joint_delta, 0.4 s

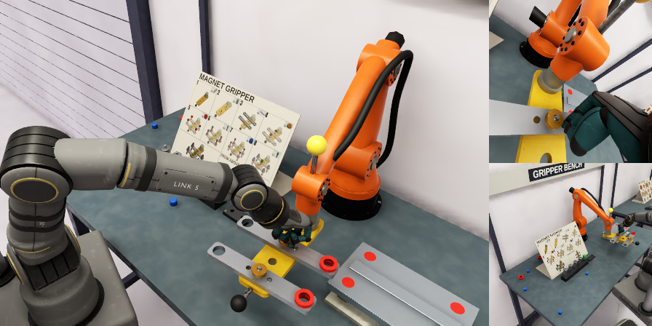R joints -101 -18 -121 107 -18 28 2, 495 -186 168, 0 0 -100, 97 -26 0, 0, tips 18 37 68, 14 40 105, 5 37 63. Torso joints 554. Base. Camera 123 -597 782, 42 68 -60, 86 -52 1

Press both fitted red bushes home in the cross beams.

R487493491493490501508500t500500500i500500500m500500500 B500500500
